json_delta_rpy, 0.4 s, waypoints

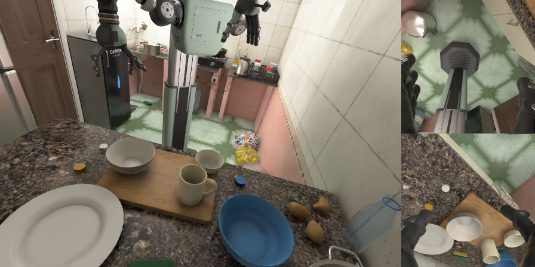R 370 -526 273, 11 3 -99, -5 100 2, 91, tips 0 -58 145, 23 99 133, 0 51 146, -23 99 133. L 479 -83 428, 0 0 -100, 0 -100 0, 126, tips 0 76 145, 23 -74 147, 0 -74 147, -23 -74 147. Camera 1101 -650 509, -67 50 -55, 51 85 15

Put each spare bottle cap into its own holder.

{"right": {"position": {"x": 30.3, "y": -40.0, "z": -80.9}, "rotation": {"roll": 0.3, "pitch": -7.1, "yaw": 3.1}, "grip": 0.50, "thumb": {"thumb_x": 0.0, "thumb_y": 11.9, "thumb_z": 0.1}, "index": {"index_x": 0.0, "index_y": 4.0, "index_z": -3.9}, "middle": {"middle_x": 0.0, "middle_y": -18.1, "middle_z": 0.2}, "ring": {"ring_x": 0.0, "ring_y": 4.0, "ring_z": -3.9}}, "left": {"position": {"x": -0.3, "y": 0.8, "z": 0.3}, "rotation": {"roll": -0.1, "pitch": 0.0, "yaw": 0.0}}}
